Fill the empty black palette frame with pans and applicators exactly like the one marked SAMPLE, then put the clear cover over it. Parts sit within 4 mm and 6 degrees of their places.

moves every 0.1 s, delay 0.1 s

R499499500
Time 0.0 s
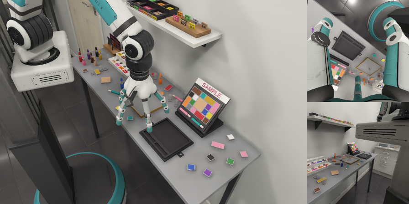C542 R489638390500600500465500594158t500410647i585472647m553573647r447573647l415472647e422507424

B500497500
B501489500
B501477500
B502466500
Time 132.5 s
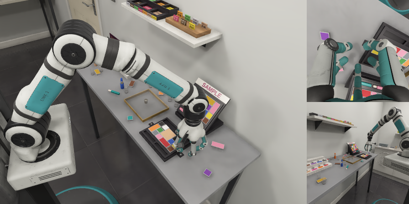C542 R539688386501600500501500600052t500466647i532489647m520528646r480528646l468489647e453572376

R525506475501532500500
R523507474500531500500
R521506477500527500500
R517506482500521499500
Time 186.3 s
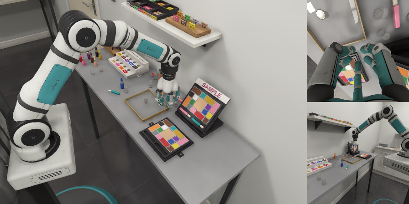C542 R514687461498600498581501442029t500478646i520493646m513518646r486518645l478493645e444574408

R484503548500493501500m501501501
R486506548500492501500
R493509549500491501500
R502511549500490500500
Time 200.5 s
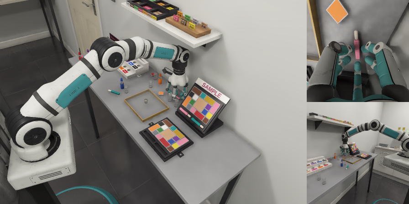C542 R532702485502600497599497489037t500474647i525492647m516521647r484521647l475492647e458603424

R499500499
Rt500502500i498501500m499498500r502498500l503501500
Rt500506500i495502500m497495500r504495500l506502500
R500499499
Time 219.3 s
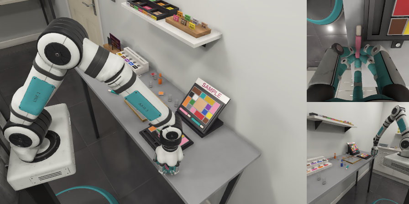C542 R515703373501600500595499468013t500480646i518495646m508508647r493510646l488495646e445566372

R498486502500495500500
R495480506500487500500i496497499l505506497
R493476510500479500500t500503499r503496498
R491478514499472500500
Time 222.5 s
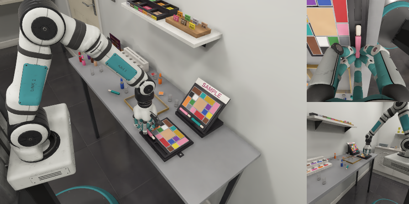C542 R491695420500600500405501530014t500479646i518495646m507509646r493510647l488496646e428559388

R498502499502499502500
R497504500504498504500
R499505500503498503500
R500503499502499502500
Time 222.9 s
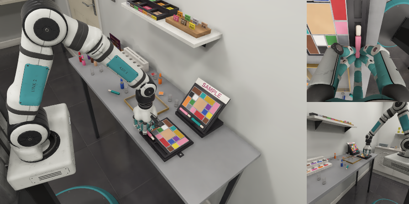C542 R490697420497600503404496528014t500479646i518495646m507509646r493510647l488496646e430559388

hold
hold
hold
R500502499502500501500
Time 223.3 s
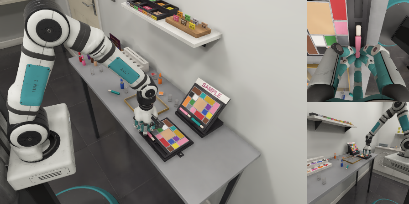C542 R490697420495600504404495528014t500479646i518495646m507509646r493510647l488496646e431560388

R500504498502500502500
R501504498
R501502498501500500500
hold
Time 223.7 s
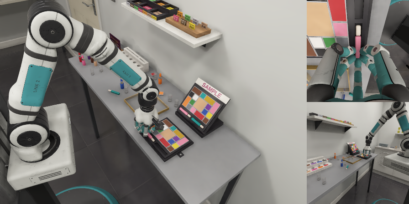C542 R490699420494600506404492528014t500480646i518495646m508509646r493510647l488496646e433561388

R500500498t500502499i496498499m494497497r502497498l504504497
Rt500501499i499499499m498499499r501499499l502501499
R500500499t500499500i501500500m500501500r500501500l499500500
Rm500501500
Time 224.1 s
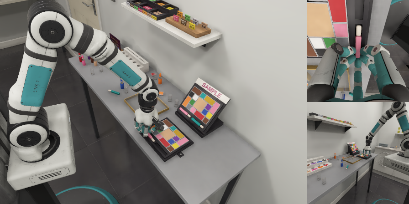C542 R491699420494600506404492528015t500480645i519496646m508510647r493511647l487495646e433561388

Rt500498501i501499500m500501500r499501500l499500500
Rm500501500l499500500
Rt500495501i503497501m502503500r498502500l497499500
Rt500493500i505497500m503504499r497503500l496499500
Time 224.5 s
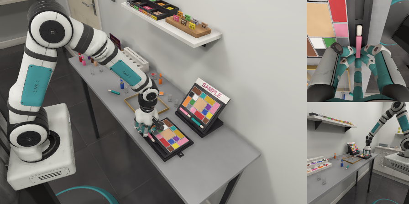C542 R491699420494600506404492528017t500479645i521496646m509511647r492512647l486495646e433561388

Rt500493500i505496500m502503499r498503500
Rt500494501i505497500
Rt500494501i505497500m501502500r498503500l497499500
R500498499t500492502i506497501m504506501r495506500l492498500
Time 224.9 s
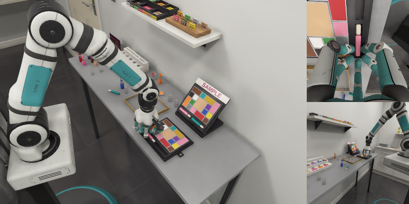C542 R491699420494600506404492528026t500473645i525492646m511514646r490515647l483494646e433561388

R500496499t500491502m505508501r494507500l492498500
R500495499t500489501i505499500m506509500r493509500l490497500
R500493498t500490501i501500500m504506500r496506500
R499490498t500491500i504499500m504506500r496506500l493498500
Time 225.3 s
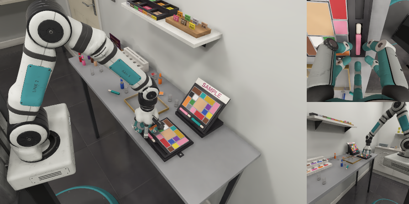C542 R491697420494600506404492528047t500462646i531490646m517523646r483523646l473491646e432560387

R499487499t500499500m503505500r497505500l494498500
R499487499t500503500i502499500
R499489499t500506500
R499494498t500505500i499500500
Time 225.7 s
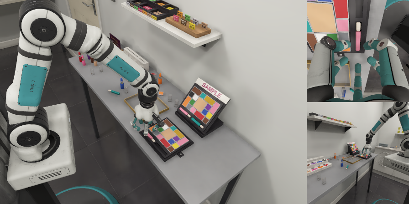C542 R491692420494600506404492528054t500462646i533489646m520527646r480527646l468489646e429558386

hold
R499499499t500502500
hold
R499498500m499499500r501499500l501500500
R497497503500504500500t500504500i496501500m498497500r502496500l504501500
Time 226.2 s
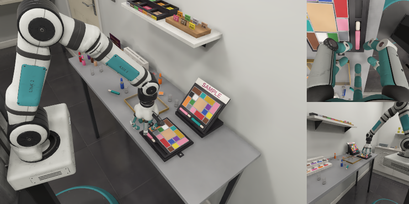C542 R490692420494600506404492528052t500466646i532489646m520527646r480528646l467489646e428558386

R494495508499510501500
R490493515499517501500t500501500i499500500m500499500r500499500l501500500
R487491522499523501500t500504499i495502498m496495498r504495498l505502498
R484492527498528502500t500501500i500501500m500499500r501500500l500500501
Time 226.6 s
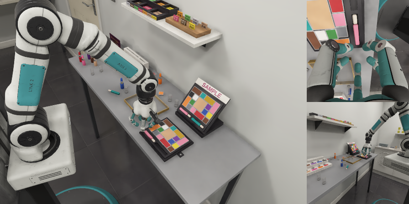C542 R488690425494600506412492546046t500469646i529490646m518525646r482525646l470490646e425557387

R482494530498532502500i498501500m499498500r502498500l502501500
R481497531498534501500t500504498i494502498m497495498r503495498l506502498
R480498530498534501500t500499500i501500500m500501500r499500500l500501500
R480499530498535501500t500499501i502499501m501502501r498502501l499500501
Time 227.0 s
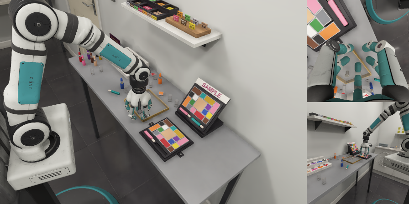C542 R480688439495600505444493582037t500472645i525492645m516521645r485521645l474492645e422557391

R480500531498535501500
R480499531498535501500r499502501
R480497532498535500500
R480498532498534500500
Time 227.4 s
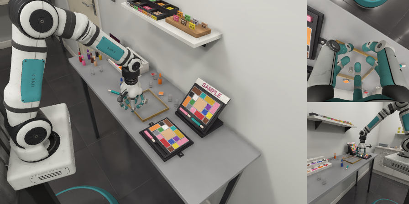C542 R471688453497600503494497600043t500470647i529491646m517524647r482524647l472491647e420558396

R480500532499534500500
R480500532499535500500
R480499532499535500500
R480499532499535500500
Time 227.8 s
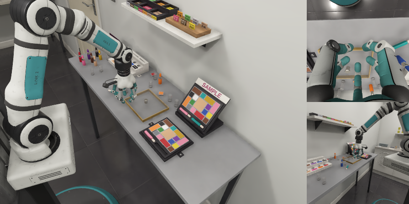C542 R462688468499600501545499589043t500470647i529491646m517524647r483524647l472491647e418560403

R480499531499535499500
R480498532499535499500
R481497532500534500500
R483497529501531500500
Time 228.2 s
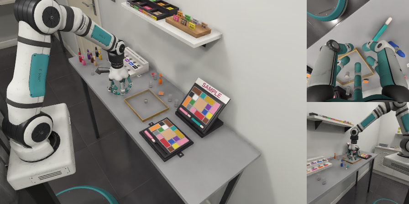C542 R453687483500600499584500554043t500470647i529491646m517524647r483524647l472491647e417563411

R485499524501527500500
R489507517500519500500
R494513510500512500500
R497514504501506500500
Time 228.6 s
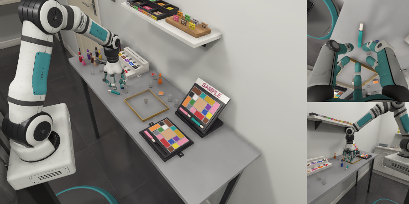C542 R448690493500600499598500521043t500470647i529491646m517524647r483524647l472491647e416567418

R499510499
R500505498
hold
hold
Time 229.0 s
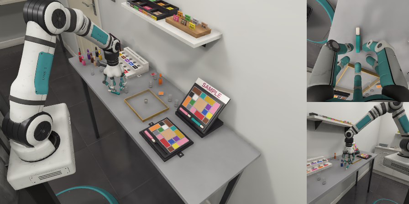C542 R447694493500600500598500518043t500470647i529491646m517524647r483524647l472491647e417568419

hold
hold
hold
R500499498
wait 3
R499508498t500504500i497501500m498497500r502497500l503501500
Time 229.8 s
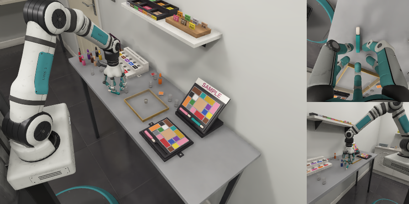C542 R448694493500600500598500518043t500470647i529491646m517524647r483524647l472491647e417568419

R500516498t500503499i497501499m498497499r502497499l504501499
R500515499t500506498i492503497m495493497r505493497l508502497
R500510499t500501500i498501500m499499500r501499500l501500500
R500508499t500502500i499501500m499498500r501499500l502500500
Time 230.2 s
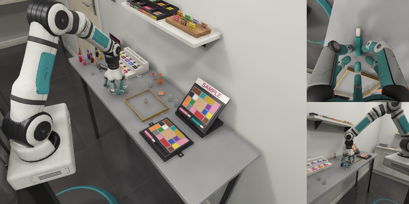C542 R448699493500600500598500518033t500475646i524492645m514520645r486520645l477493645e418570422

R500508499t500504498i496501498m497496498r503496498l505502498
R500505499t500499500i501500501m501501501r499501501l498500501
R500503499t500498501l497499501
Ri503499502
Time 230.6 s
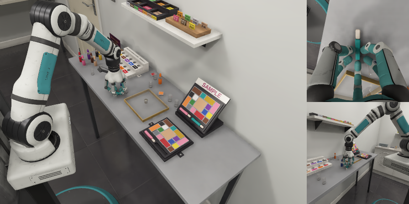C542 R448703493500600500598500518031t500476645i523493645m514519645r486519645l478493645e419571423

Rr499502501
Rt500501500i499500500m499499500r501499500l501500500
Rt500505500i496501500m497496500r503496500l504501500
R500499499
Rt500505500i496501500m497496500r503496500l504501500
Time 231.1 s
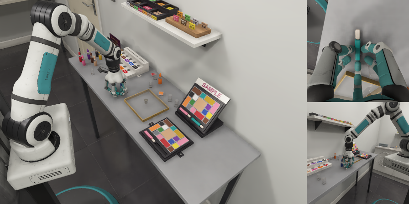C542 R448703493500600500598500518031t500477647i523493646m514519647r486519647l477492646e419572423

Rt500505500i496501500m497496500r503496500l504502500
Rt500500499i500499500m497496500r500499500l504502500
Rt500499500i501500500m497496500l504502500
Rm497495499r500500499l505501500
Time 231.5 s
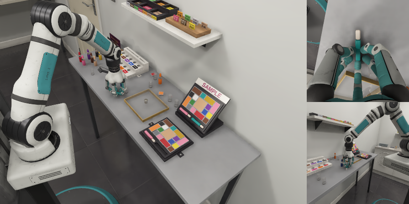C542 R448703493500600500598500518024t500479647i522493647m511514647r488517647l481494647e419572423

Rm497495500l505501500
R499499499m497496500l505501500
Rm497496500l505502500
R499500499m499499500l505502500
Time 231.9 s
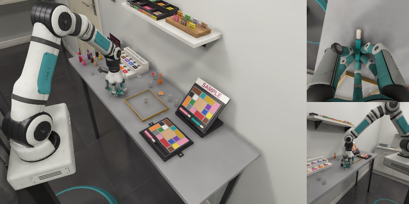C542 R448703493500600500598500518021t500478647i522493647m508510647r488517646l486495647e419572423

Rt500504498i495501498m497496497r502497498l504502497
Rt500507497i491502496m494493494r505493496l508503494
R500499498
Ri494501497r504495498
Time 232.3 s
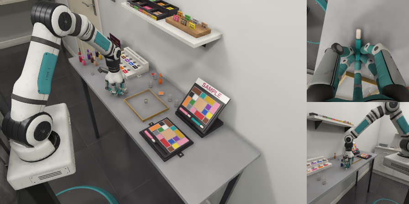C542 R448703493500600500598500518018t500480646i520495646m508509647r489515645l488495646e419572423

R499499499i495500498r503497498l506504496
Ri496498499m493495496l506505496
hold
hold
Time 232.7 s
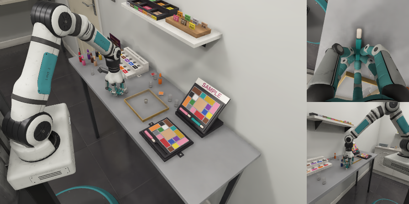C542 R448703493500600500598500518016t500481646i519496645m508508646r490514645l489495646e419572423

R499492498
R499484497
R499478496i495497498r503497498l505506496
R501474494500497500500
